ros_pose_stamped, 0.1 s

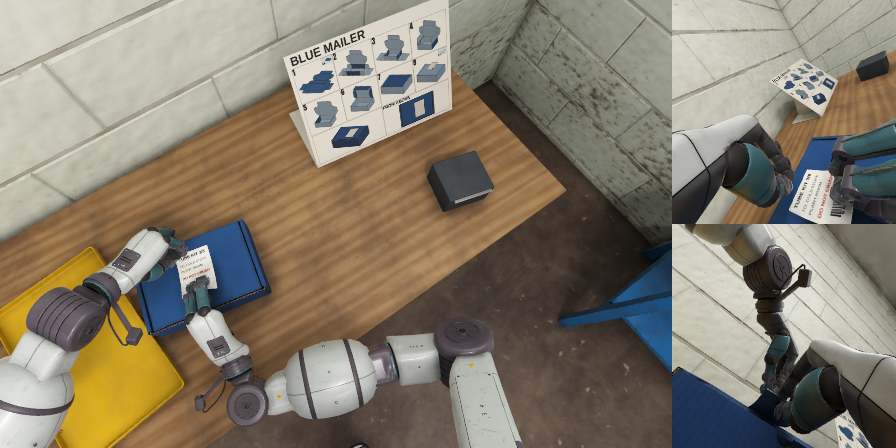R 671 44 113, 91 -2 -41, 41 0 91, 0, tips 22 51 152, 29 66 154, 6 65 154. L 759 61 137, 21 -22 -95, -65 70 -31, 0, tips 21 -54 152, 32 -65 154, 6 -61 153. Base. Camera 406 -161 978, 30 -13 -94, -41 -91 0
right_pose: {position: {x: 0.6713, y: 0.0436, z: 0.1130}, orientation: {x: 0.595, y: 0.591, z: 0.380, w: 0.390}}
right_gripper: {position: 0.0000}
right_thumb: {thumb_x: 0.0218, thumb_y: 0.0508, thumb_z: 0.1525}
right_index: {index_x: 0.0295, index_y: 0.0661, index_z: 0.1540}
right_middle: {middle_x: 0.0060, middle_y: 0.0649, middle_z: 0.1542}
left_pose: {position: {x: 0.7589, y: 0.0611, z: 0.1369}, orientation: {x: -0.362, y: 0.919, z: -0.144, w: 0.058}}
left_gripper: {position: 0.0000}
left_thumb: {thumb_x: 0.0213, thumb_y: -0.0538, thumb_z: 0.1520}
left_index: {index_x: 0.0315, index_y: -0.0646, index_z: 0.1541}
left_middle: {middle_x: 0.0061, middle_y: -0.0608, middle_z: 0.1529}
base: {forward: 0.0000, left: 0.0000, turn_left: 0.000}

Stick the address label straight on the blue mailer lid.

right_pose: {position: {x: 0.6712, y: 0.0438, z: 0.1133}, orientation: {x: 0.595, y: 0.591, z: 0.381, w: 0.390}}
right_thumb: {thumb_x: 0.0228, thumb_y: 0.0678, thumb_z: 0.1462}
right_index: {index_x: 0.0289, index_y: 0.0545, index_z: 0.1493}
right_middle: {middle_x: 0.0066, middle_y: 0.0568, middle_z: 0.1502}
left_pose: {position: {x: 0.7560, y: 0.0499, z: 0.1203}, orientation: {x: -0.362, y: 0.919, z: -0.145, w: 0.060}}
left_gripper: {position: 0.0004}
left_thumb: {thumb_x: 0.0244, thumb_y: -0.0749, thumb_z: 0.1432}
left_index: {index_x: 0.0288, index_y: -0.0499, index_z: 0.1479}
left_middle: {middle_x: 0.0068, middle_y: -0.0564, middle_z: 0.1506}
